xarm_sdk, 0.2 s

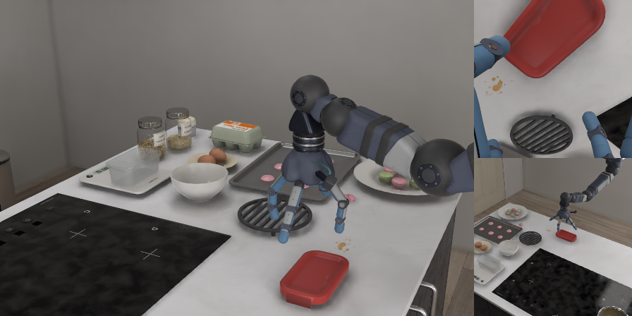R 96 559 120, 0 0 -100, -9 100 0, 116, tips 0 -66 147, 115 0 129, 0 66 147, -114 0 130. Base. Camera -872 100 651, 79 50 -35, 53 -85 -1
arm.set_servo_cartesian([96.0, 558.6, 119.8, -179.9, 0.0, -175.0])
arm.set_gripper_position(656)
arm.move_thumb(0.0, -66.1, 146.7)
arm.move_index(114.9, 0.0, 128.9)
arm.move_middle(-0.1, 65.7, 146.9)
arm.move_ring(-114.3, 0.0, 129.5)
base.move(0.0, 0.0, 0.0)

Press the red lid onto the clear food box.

arm.set_servo_cartesian([96.2, 559.0, 119.9, -179.9, 0.1, -175.0])
arm.set_gripper_position(660)
arm.move_thumb(0.0, -66.3, 146.6)
arm.move_index(115.0, 0.0, 128.8)
arm.move_middle(-0.1, 66.1, 146.9)
arm.move_ring(-114.4, 0.0, 129.8)
base.move(-6.7, -25.0, 0.0)
